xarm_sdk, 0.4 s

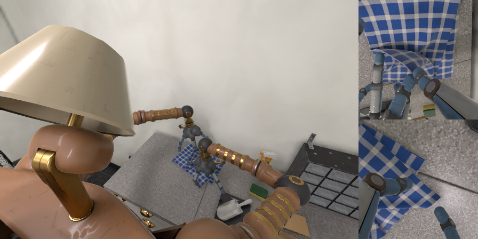R 635 -102 951, 2 -6 -100, -91 41 -4, 64, tips 0 -27 179, 146 0 157, 0 57 179, -146 0 157. L 780 21 1045, 1 -26 -97, 91 41 -10, 0, tips 0 1 180, 116 0 177, 1 -16 180, -116 0 177. Camera -27 -231 1837, 75 35 -55, 43 -90 1
right.set_servo_cartesian([634.6, -101.9, 950.9, -177.5, -2.9, -114.6])
right.set_gripper_position(281)
right.move_thumb(0.0, -26.9, 179.0)
right.move_index(146.3, 0.0, 157.1)
right.move_middle(0.0, 57.2, 178.7)
right.move_ring(-146.4, 0.0, 157.1)
left.set_servo_cartesian([780.5, 20.9, 1044.7, -173.8, 13.8, 115.6])
left.set_gripper_position(0)
left.move_thumb(0.0, 1.2, 179.7)
left.move_index(115.8, 0.0, 177.3)
left.move_middle(0.8, -16.3, 180.5)
left.move_ring(-115.8, 0.0, 177.1)

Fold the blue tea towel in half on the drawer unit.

right.set_servo_cartesian([620.7, -94.5, 951.5, -179.8, -3.9, -112.2])
right.set_gripper_position(201)
right.move_thumb(0.0, -27.1, 179.1)
right.move_index(146.2, 0.0, 157.2)
right.move_middle(0.0, 37.9, 178.7)
right.move_ring(-146.3, 0.0, 157.2)
left.set_servo_cartesian([780.6, 21.1, 1044.6, -173.8, 13.8, 115.6])
left.move_thumb(0.0, -27.7, 160.3)
left.move_index(115.4, 0.0, 177.4)
left.move_middle(0.1, 24.1, 150.2)
left.move_ring(-116.2, 0.0, 176.9)
